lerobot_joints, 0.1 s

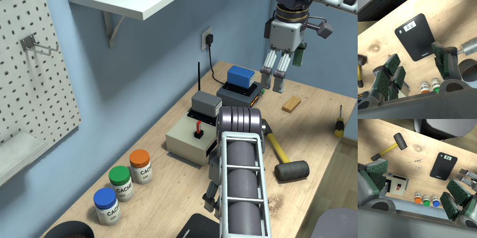R joints 148 32 -100 84 -41 115 -121, 412 -121 473, 0 0 -100, 0 100 0, 112. L joints 151 43 -116 114 -48 89 -130, 420 130 287, 8 -2 -100, 20 98 0, 68. Torso joints 233. Camera 207 591 962, 44 -62 -65, -84 -54 -5
{"right_j1.pos": 148.3, "right_j2.pos": 31.6, "right_j3.pos": -99.6, "right_j4.pos": 83.9, "right_j5.pos": -41.0, "right_j6.pos": 115.1, "right_j7.pos": -120.6, "right_grip.pos": 100, "left_j1.pos": 150.6, "left_j2.pos": 42.8, "left_j3.pos": -115.6, "left_j4.pos": 114.0, "left_j5.pos": -48.0, "left_j6.pos": 88.8, "left_j7.pos": -129.8, "left_grip.pos": 60, "t1.pos": 232.6}

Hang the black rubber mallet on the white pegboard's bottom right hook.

{"right_j1.pos": 148.3, "right_j2.pos": 31.6, "right_j3.pos": -99.6, "right_j4.pos": 83.8, "right_j5.pos": -41.0, "right_j6.pos": 115.2, "right_j7.pos": -120.6, "right_grip.pos": 100, "left_j1.pos": 148.5, "left_j2.pos": 42.1, "left_j3.pos": -116.1, "left_j4.pos": 117.9, "left_j5.pos": -51.1, "left_j6.pos": 83.3, "left_j7.pos": -129.5, "left_grip.pos": 60, "t1.pos": 232.1}
